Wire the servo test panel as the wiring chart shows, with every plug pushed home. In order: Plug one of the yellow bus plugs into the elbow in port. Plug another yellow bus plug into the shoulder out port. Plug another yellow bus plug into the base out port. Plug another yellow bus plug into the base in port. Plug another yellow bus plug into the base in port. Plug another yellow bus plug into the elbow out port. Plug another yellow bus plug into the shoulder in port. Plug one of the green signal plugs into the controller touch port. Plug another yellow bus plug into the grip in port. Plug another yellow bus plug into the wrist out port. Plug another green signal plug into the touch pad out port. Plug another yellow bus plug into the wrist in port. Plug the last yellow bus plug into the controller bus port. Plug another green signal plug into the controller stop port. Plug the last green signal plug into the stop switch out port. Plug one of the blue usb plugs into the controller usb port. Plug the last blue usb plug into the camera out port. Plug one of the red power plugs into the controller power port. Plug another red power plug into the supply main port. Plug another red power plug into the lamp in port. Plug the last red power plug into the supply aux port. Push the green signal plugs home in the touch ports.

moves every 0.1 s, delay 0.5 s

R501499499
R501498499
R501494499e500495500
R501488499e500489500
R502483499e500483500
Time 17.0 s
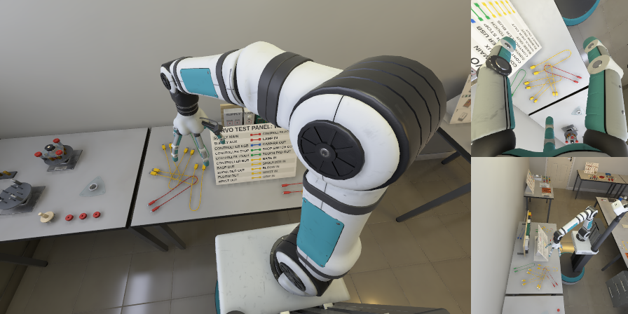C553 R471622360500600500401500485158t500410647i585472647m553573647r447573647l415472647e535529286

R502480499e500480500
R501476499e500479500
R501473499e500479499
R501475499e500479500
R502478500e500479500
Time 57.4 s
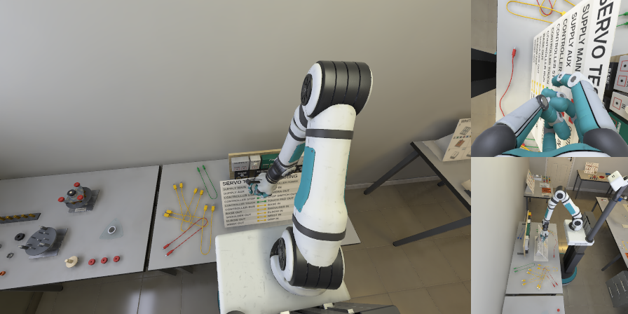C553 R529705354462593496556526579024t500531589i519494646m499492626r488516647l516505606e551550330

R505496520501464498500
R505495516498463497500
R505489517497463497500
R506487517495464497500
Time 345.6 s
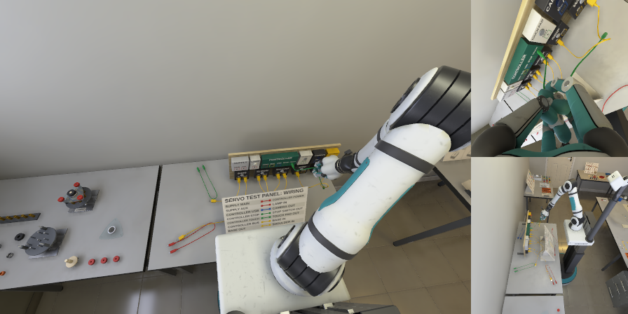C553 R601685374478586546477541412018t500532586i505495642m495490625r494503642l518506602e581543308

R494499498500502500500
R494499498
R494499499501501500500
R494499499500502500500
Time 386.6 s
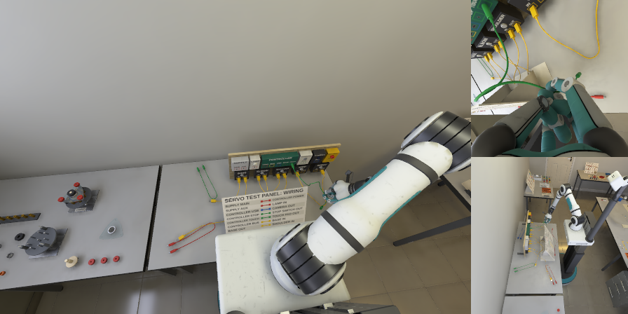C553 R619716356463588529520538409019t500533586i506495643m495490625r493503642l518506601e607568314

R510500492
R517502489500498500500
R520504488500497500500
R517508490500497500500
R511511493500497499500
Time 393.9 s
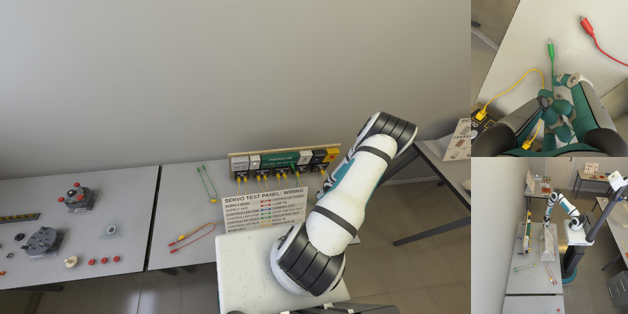C553 R628746355521598499405521523027t500533586i519494647m495490625r488516646l518506601e600585335

R502503497502529488500
R502502498502523490500
R502501498502517492500
R500501498501509495500
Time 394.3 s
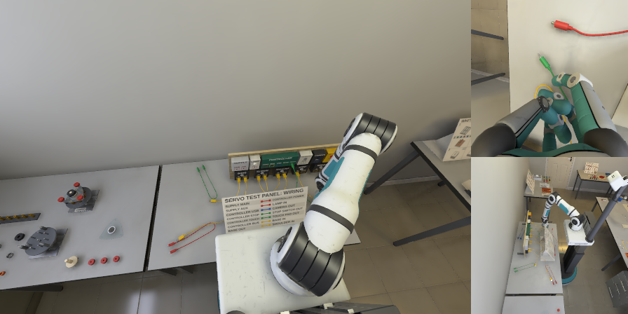C553 R630748354533593484435535567027t500532585i519494647m495490625r488516646l518506602e595591341

hold
hold
hold
hold
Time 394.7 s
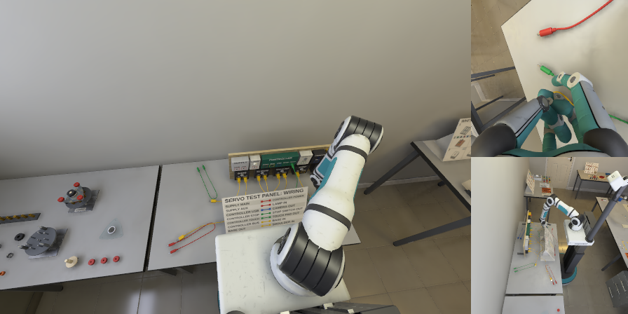C553 R632749352539588472473540587027t500533586i519494647m495490625r488516646l518506601e592597344

R505505496500499500500
R511513492
R512520490500499501500
R511523491
R507520494501499500500
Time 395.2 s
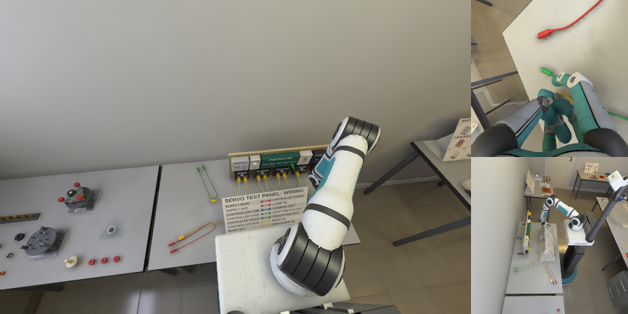C553 R632750352540586470478541589027t500532585i519494647m495490625r488516646l518506602e591598345

R502515498
R500507499
R499501499
R499499499
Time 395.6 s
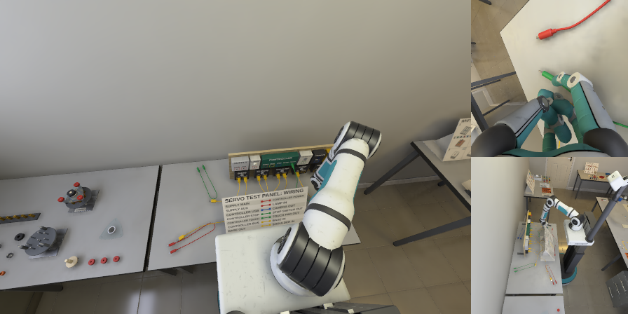C553 R635755350540587470477541588027t500533586i519494647m495490625r488516646l518506601e595603344

hold
hold
Ri493502500r505494500
hold
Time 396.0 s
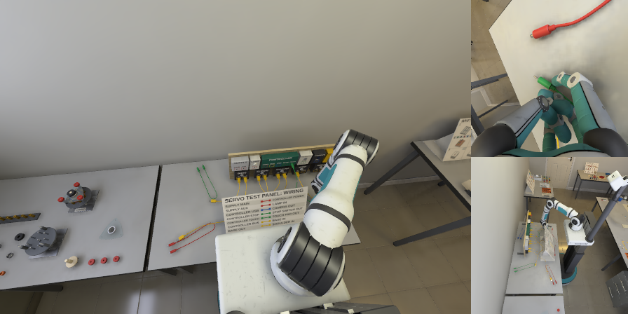C553 R637762349540587471476540588027t500532586i519494647m495490625r488516646l518506602e596610343

Rr504494500
hold
hold
hold
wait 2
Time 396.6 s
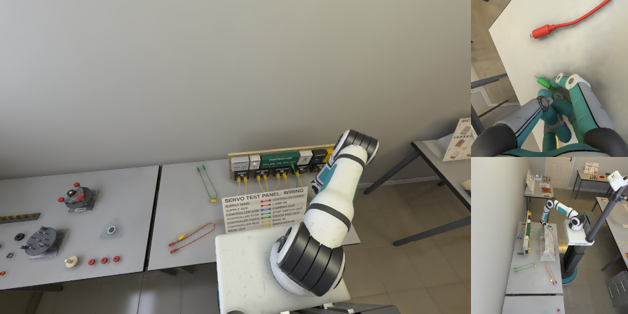C553 R637762349540587472476540589024t500533586i515495647m495490625r491513647l518506601e597610344

hold
R499500499
R499501498499500499500
hold
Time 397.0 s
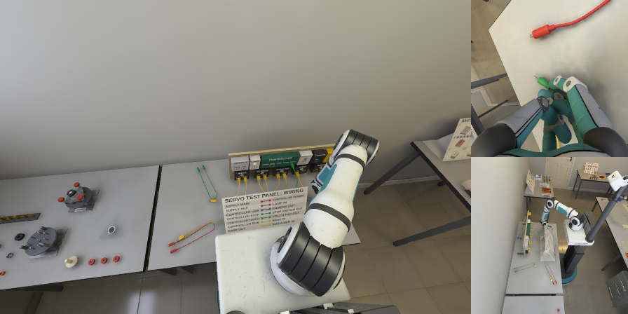C553 R637762349540587472476540589021t500532585i512496647m495490625r493510647l518506602e597610344

hold
hold
Rr500501500
Ri500501500r501501500
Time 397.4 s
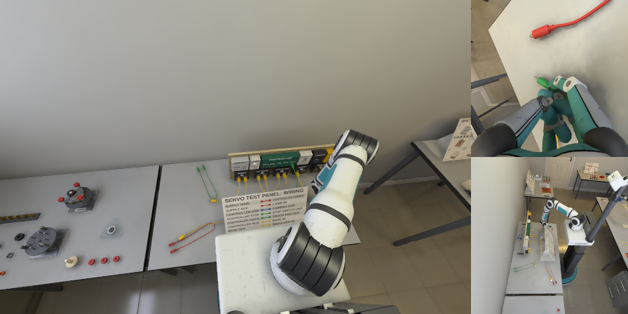C553 R637763349540587471476540588022t500533586i512496647m495490625r493510647l518506601e596610344

Rr501502500
hold
Ri500501501r500501501
Ri489504495r506491495
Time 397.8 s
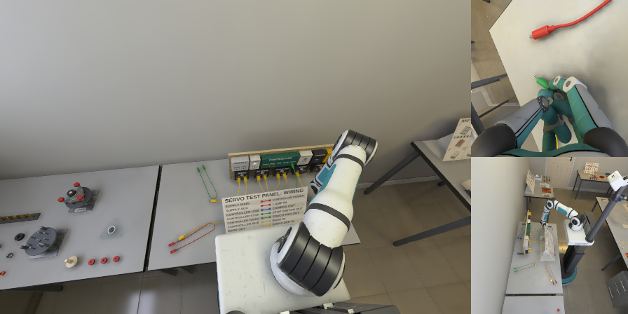C553 R637763348541586471477541588021t500532585i512496647m495490625r493509647l518506602e596610344

Ri480506486r512483486
hold
Ri487506490r510490490
Ri490509491
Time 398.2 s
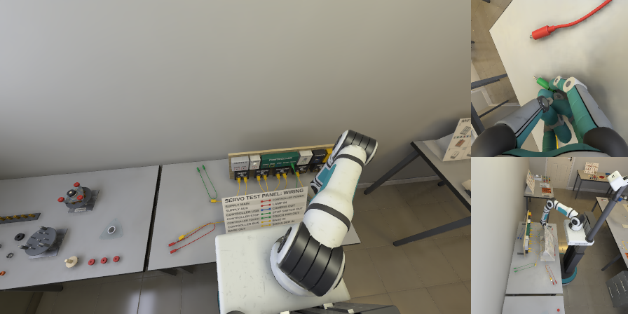C553 R637763348541586471477541588022t500533586i511496646m495490625r493510646l518506601e596610344

hold
Ri489506491r509491491
Rr509490490
hold
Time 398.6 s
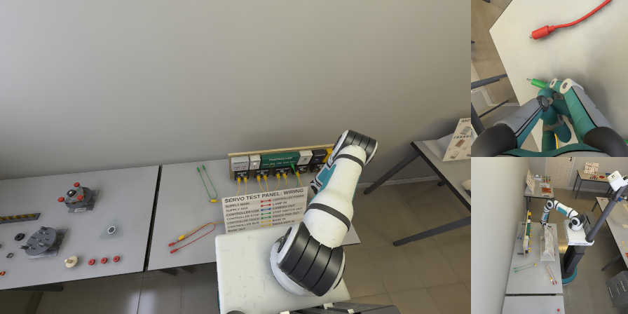C553 R637763348541586471477541588018t500532586i504495643m495490625r494503643l518506601e596610344

hold
hold
hold
hold
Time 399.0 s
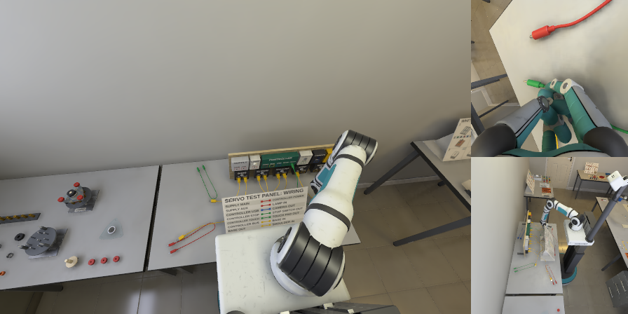C553 R637763348541586471477541588017t500533586i503496643m495490625r496503643l518506602e596610344

R499491500
R497482501
R493475504
R489474507
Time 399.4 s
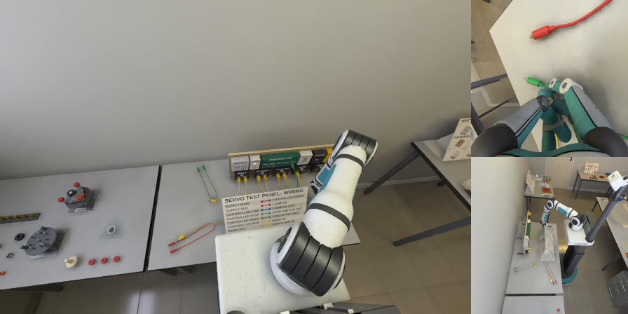C553 R637763348541586471477541588017t500533587i503495642m495490625r495502642l518506601e596610344

R489478508501500501500
R490485506
R495492503
hold
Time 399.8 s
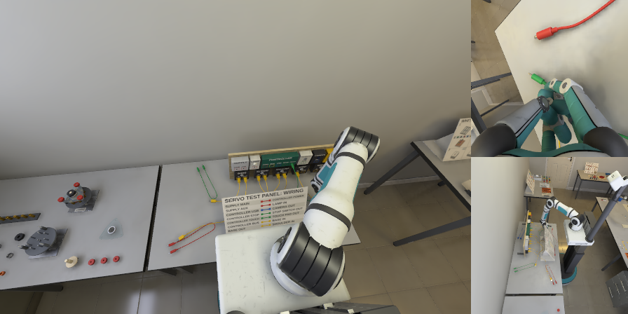C553 R636758349541586471477541588017t500532586i503495642m495490625r495502642l518506602e596607344

hold
hold
R499499499
hold
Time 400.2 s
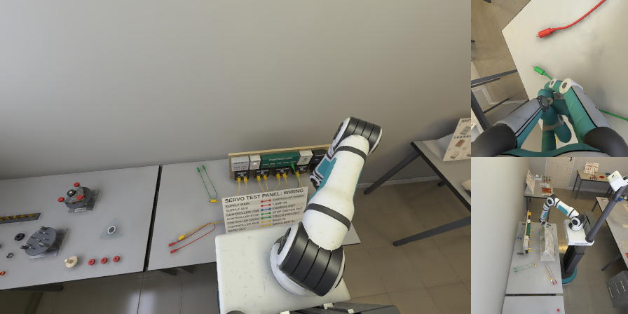C553 R632750352540587472476540589017t500533586i503495642m495490625r495502642l518506601e592598345

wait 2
Ri512500502r494512503
Ri513500503r494512504
Ri514499504r493513504
Ri510498503
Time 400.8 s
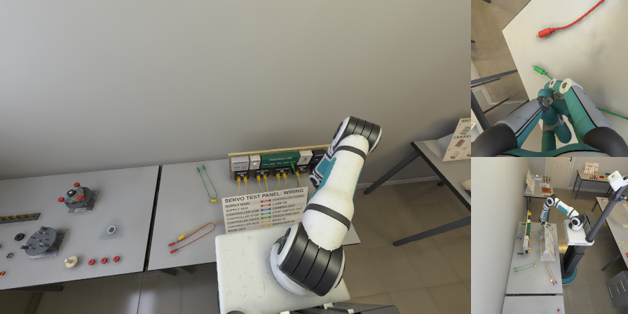C553 R632750352540587471476540589017t500533586i503495642m495490625r495502642l518506601e592598345

Ri506498502
Ri503499501
hold
hold
hold
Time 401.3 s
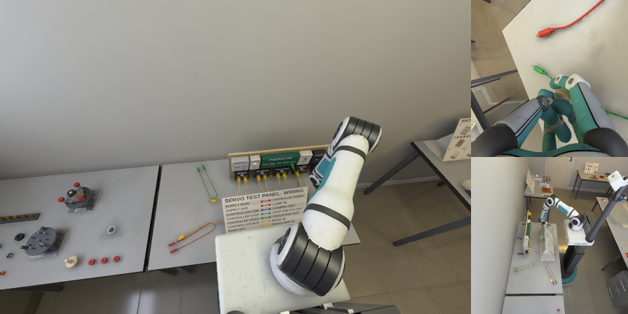C553 R632750352540587471476540589025t500532586i515495645m495490625r489514646l518506601e592598345

R509505495500500499500
R518511490499501499500
R524518487
R524523487500501500500
R516522491
R506517496
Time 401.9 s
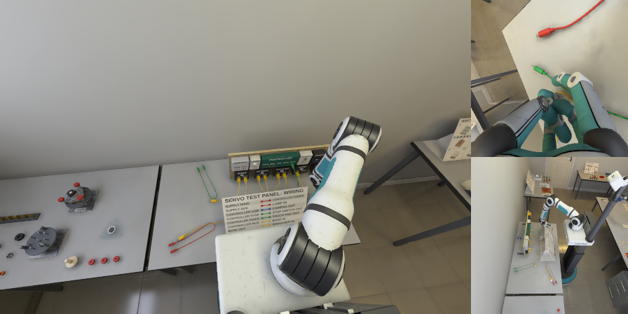C553 R632750352540587471476540589027t500533586i519494646m495490625r488516646l518506601e592598345

R500509499
R499502499
hold
hold
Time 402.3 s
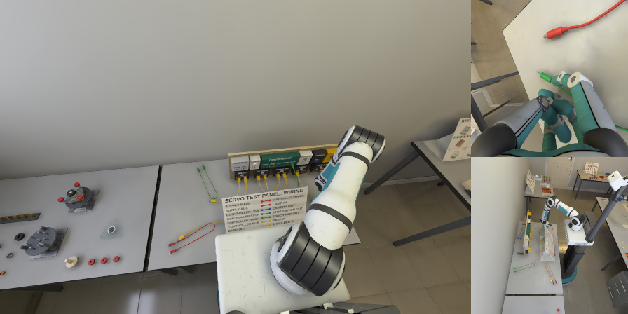C553 R641757348540586470478541588027t500532586i519494646m495490625r488516646l518506601e598606342

hold
Ri493502500r505493500
hold
Ri493502500
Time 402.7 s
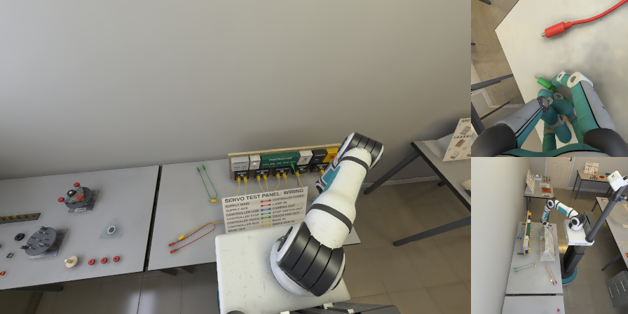C553 R643762347540586470478541588027t500533586i519494646m495490625r488516646l518506601e600611341

Rr502497500
Rr501499500
hold
hold
hold
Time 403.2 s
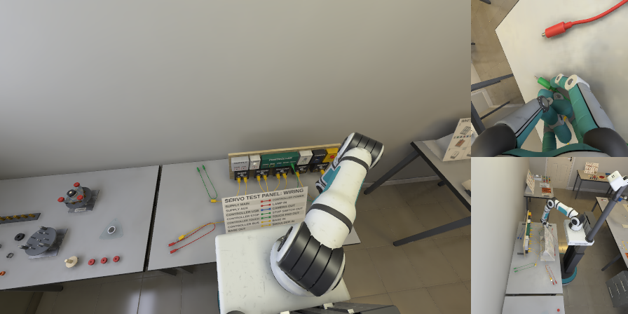C553 R643762347540586470478541588023t500532585i514495647m495490625r491511647l518506602e600611341

hold
R499500499501500500500
R499501499
hold
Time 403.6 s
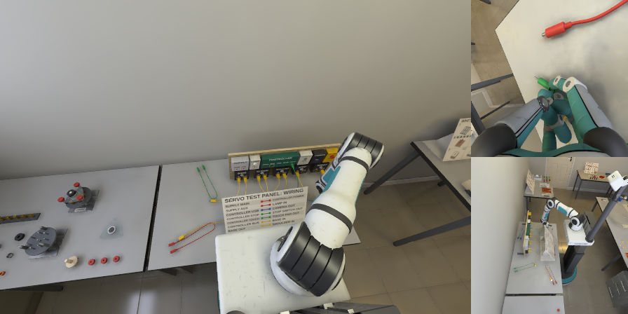C553 R643762347540586470478541588022t500533586i512496647m495490625r493510647l518506601e600611341

hold
Ri501501500
hold
Ri501502500r501501500
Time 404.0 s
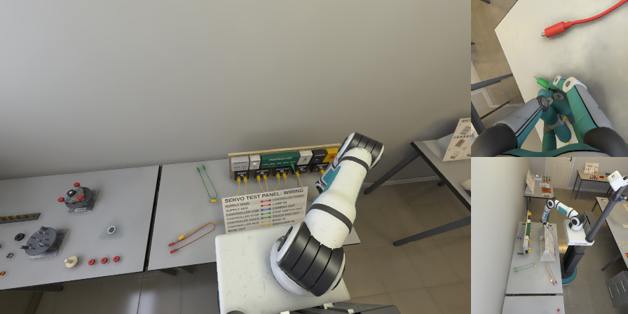C553 R643763347540587471478540589022t500532586i512496647m495490625r493510647l518506601e600611341

hold
Ri502501501r502501501
Rr501502501
Ri490504495r507492495
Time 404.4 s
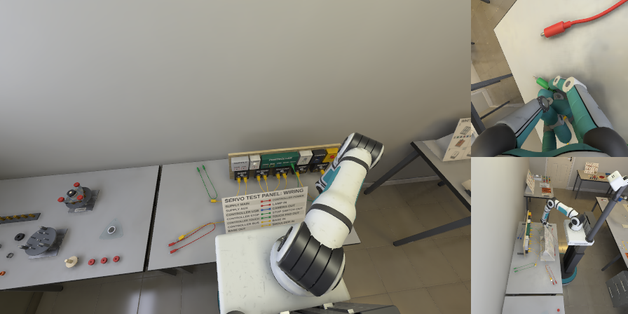C553 R643763347540587471478540589022t500533586i511496646m495490625r493510647l518506601e600611341

Ri480507486r512484486
hold
Ri487505490r510489490
Ri489508491
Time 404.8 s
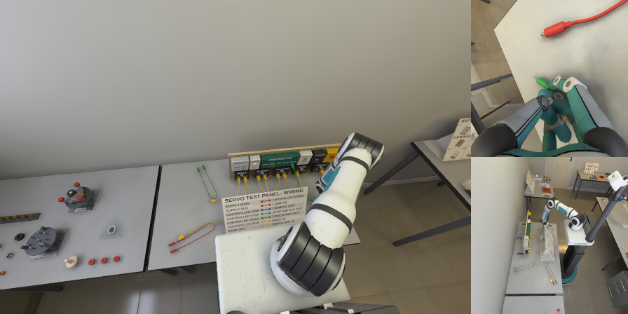C553 R643763347540587471478540589021t500533587i511497646m495490625r493509647l518506601e600611341

Rr512492491
R499499499
hold
hold
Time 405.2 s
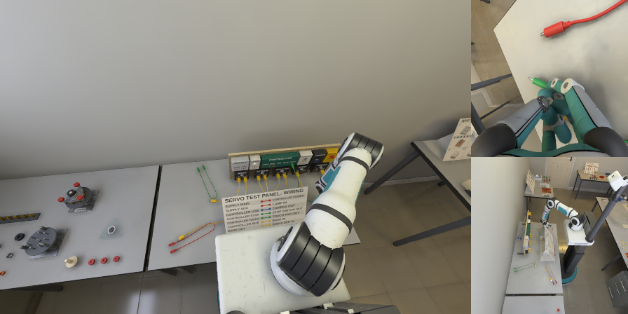C553 R643763347540587471478540589018t500532586i505496644m495490625r495503644l518506602e600611341

hold
R499489499500498500500
R499478499500496501500
R499468501499489504500
R498461503498481507500
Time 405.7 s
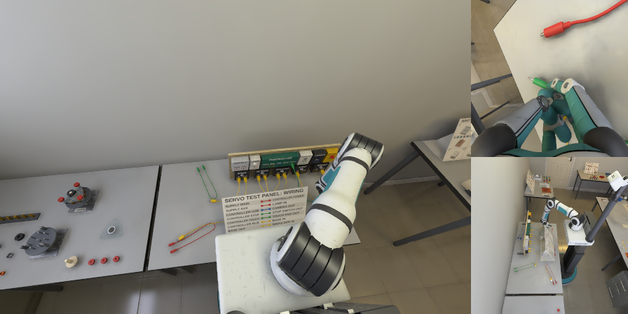C553 R643763347540587471478540589018t500533587i506497644m495490625r495504644l518506601e600611341

R497456508498476508500
R494456513499473507500
R490460519500471506500
R486464523500470506500
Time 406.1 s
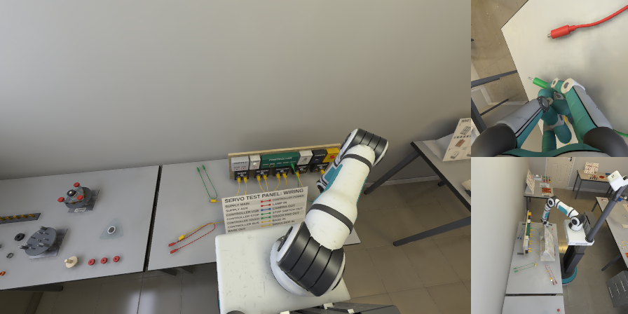C553 R643757347541587473473540587018t500532586i506497644m495490625r495504644l518506602e600606341

R483468526500469505500
R480472528501468505500
R478475528501468504500
R478477528502467503500
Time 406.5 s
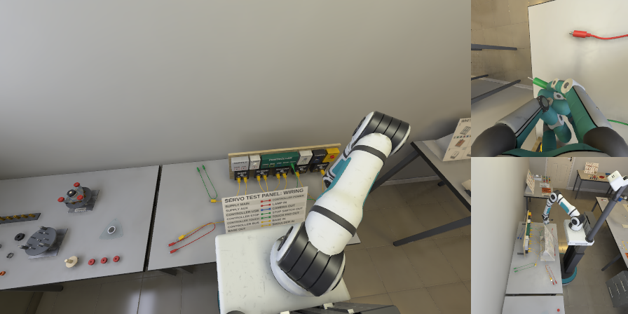C553 R641738353539591486438537569018t500533586i506497644m495490625r495504644l518506601e598587337

R477478527502467503500
R477479526502467503500
R479481524502469501500
R480483522502471501500
